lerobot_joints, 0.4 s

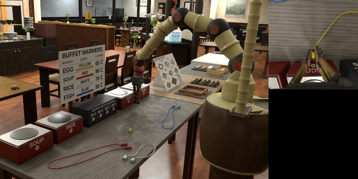R joints 6 40 26 74 0 39 -10, 691 -68 60, 0 0 -100, -6 100 0, 13. Torso joints 330. Base. Camera -243 1490 674, 50 -82 -28, -84 -54 4
{"j1.pos": 6.1, "j2.pos": 39.9, "j3.pos": 26.4, "j4.pos": 74.4, "j5.pos": 0.4, "j6.pos": 39.3, "j7.pos": -9.8, "grip.pos": 10, "t1.pos": 330.0, "forward.pos": 0.0, "left.pos": 0.0, "turn_left.pos": 0.0}

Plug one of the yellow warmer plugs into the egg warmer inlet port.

{"j1.pos": 6.2, "j2.pos": 41.1, "j3.pos": 25.8, "j4.pos": 72.9, "j5.pos": 0.3, "j6.pos": 39.8, "j7.pos": -9.8, "grip.pos": 7, "t1.pos": 330.0, "forward.pos": 0.2, "left.pos": -0.2, "turn_left.pos": 0.0}
